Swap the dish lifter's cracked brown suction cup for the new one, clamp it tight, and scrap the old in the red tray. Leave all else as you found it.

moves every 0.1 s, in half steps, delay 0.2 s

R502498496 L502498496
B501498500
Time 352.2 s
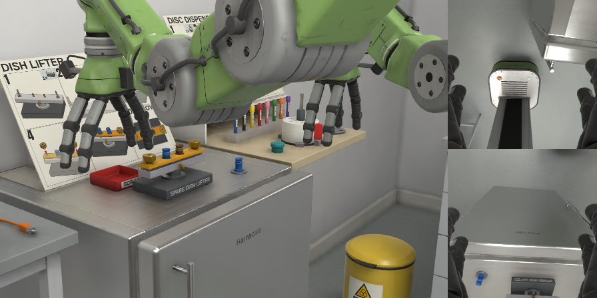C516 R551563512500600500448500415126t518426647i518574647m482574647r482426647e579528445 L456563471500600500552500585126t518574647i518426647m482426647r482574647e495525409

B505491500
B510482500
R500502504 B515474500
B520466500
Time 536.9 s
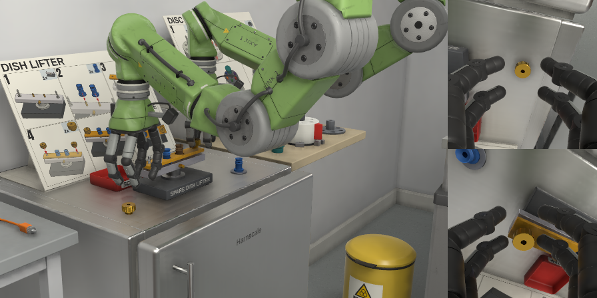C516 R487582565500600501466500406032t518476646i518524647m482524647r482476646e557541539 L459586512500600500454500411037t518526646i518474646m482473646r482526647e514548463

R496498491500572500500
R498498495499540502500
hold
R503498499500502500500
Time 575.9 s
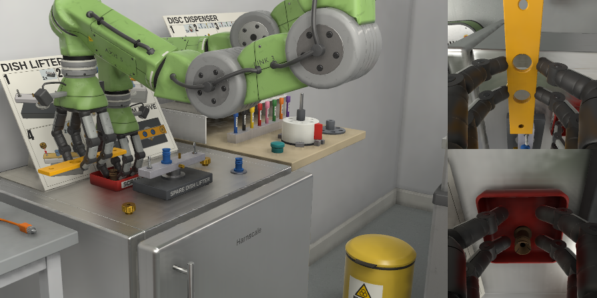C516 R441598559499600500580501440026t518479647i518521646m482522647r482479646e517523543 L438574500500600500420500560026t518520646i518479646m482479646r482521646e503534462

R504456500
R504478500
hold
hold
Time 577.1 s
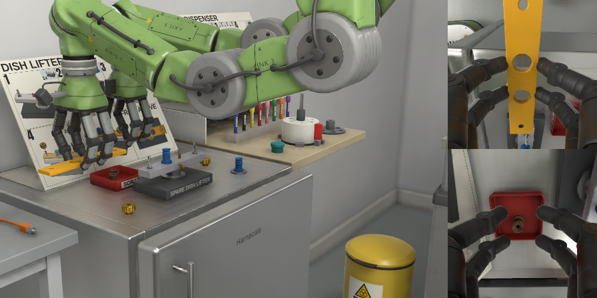C516 R449577563499600501580501440028t518478647i518522646m482522647r482478647e525528544 L438574500500600500420500560026t518520646i518479646m482479646r482521646e502534463

R581492530
R585496532500500496500
R585496528
R583496522499500497500
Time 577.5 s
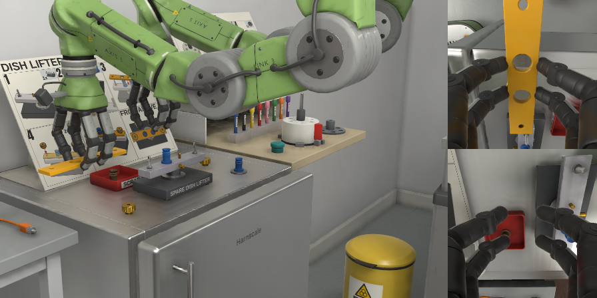C516 R465573568499600500580501440028t518478647i518522646m482522647r482478647e538533545 L438574500500600500420500560026t518520646i518479646m482479646r482521646e502534463

R585500523
R587502524
R591504526
R591506529
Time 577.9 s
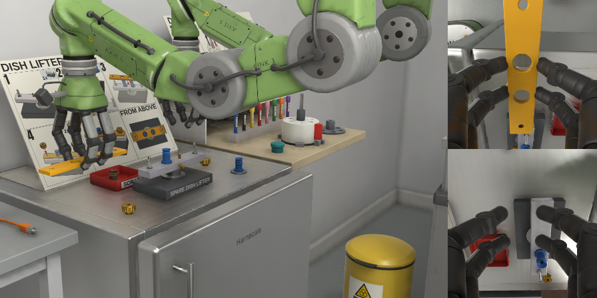C516 R483572574499600500580501439028t518478647i518522646m482522647r482478647e552535544 L438574500500600500420500560026t518520646i518479646m482479646r482521646e502534463

R587514528
R579526526
R571538524
R561546521
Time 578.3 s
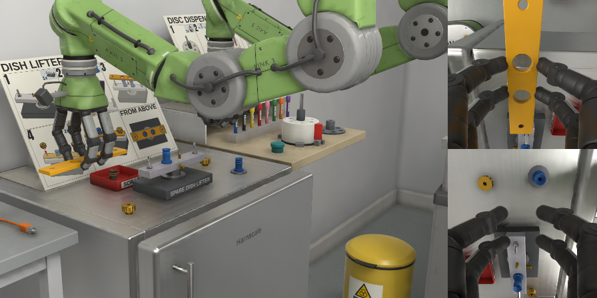C516 R501574580499600500580501439028t518478647i518522646m482522647r482478647e565538541 L438574500500600500420500560026t518520646i518479646m482479646r482521646e502534463

R540552515
R520552509
R507540504
R503528499
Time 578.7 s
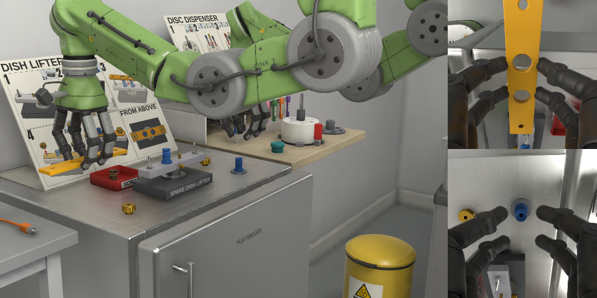C516 R512586584500600500580500439028t518478647i518522646m482522647r482478647e571544539 L438574500500600500420500560026t518520646i518479646m482479646r482521646e502534463

R502514496
hold
hold
hold
